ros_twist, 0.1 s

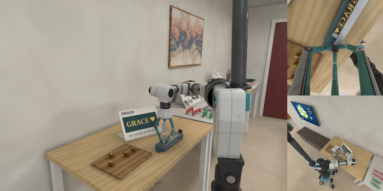R 309 -229 58, 0 0 -100, -92 39 0, 20, tips 0 -16 199, 14 8 199, -15 7 199. Base. Camera 160 769 544, 26 -94 -21, -96 -26 0

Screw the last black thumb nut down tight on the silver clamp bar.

twist: {linear: {x: 0.000, y: 0.000, z: 0.000}, angular: {x: 0.01, y: 0.00, z: -2.13}}
gripper: {position: 0.005}
thumb: {thumb_x: 0.000, thumb_y: 0.000, thumb_z: 0.000}
index: {index_x: 0.000, index_y: 0.000, index_z: 0.000}
middle: {middle_x: 0.000, middle_y: 0.000, middle_z: 0.000}
cmd_vel: {linear: {x: 0.000, y: 0.000}, angular: {z: 0.00}}
